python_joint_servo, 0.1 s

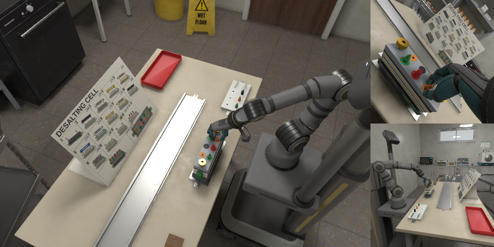R joints -45 -33 -7 134 -28 48 42, 325 145 110, 0 0 -100, 99 17 0, 14, tips 12 26 104, 20 52 106, 6 52 105. Torso joints 385. Base. Camera 189 754 1033, 24 -54 -80, -92 -40 0
arm.servo_j([-0.793, -0.580, -0.127, 2.342, -0.493, 0.844, 0.727])
arm.gripper.move(0.014)
arm.move_thumb(0.012, 0.026, 0.104)
arm.move_index(0.020, 0.052, 0.106)
arm.move_middle(0.006, 0.052, 0.105)
torso.move(0.385)
base.move(0.000, 0.000, 0.000)

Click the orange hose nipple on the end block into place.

arm.servo_j([-0.793, -0.579, -0.127, 2.344, -0.494, 0.841, 0.728])
arm.gripper.move(0.006)
arm.move_thumb(0.012, 0.029, 0.104)
arm.move_index(0.020, 0.048, 0.105)
arm.move_middle(0.006, 0.048, 0.105)
